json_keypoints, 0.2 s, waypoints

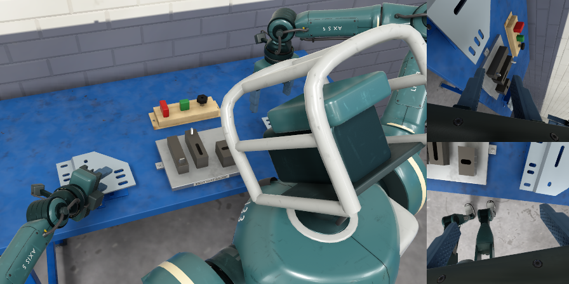R 409 -306 269, 0 0 -100, 0 -100 0, 110. L 514 137 165, 47 -75 -47, 8 -49 87, 36. Base. Camera -135 355 920, 54 -47 -70, -63 -78 3
{"right": {"points": [408.9, -306.2, 389.2, 409.0, -241.1, 269.3, 408.9, -371.1, 269.2]}, "left": {"points": [457.2, 226.6, 220.7, 516.2, 123.3, 188.8, 511.9, 151.0, 140.3]}, "base": [0.0, 0.0, 0.000]}

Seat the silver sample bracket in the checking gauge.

{"right": {"points": [409.0, -306.1, 389.0, 409.0, -241.1, 269.0, 409.0, -371.1, 269.0]}, "left": {"points": [443.6, 230.1, 186.7, 513.8, 129.9, 172.0, 510.0, 150.5, 120.0]}}
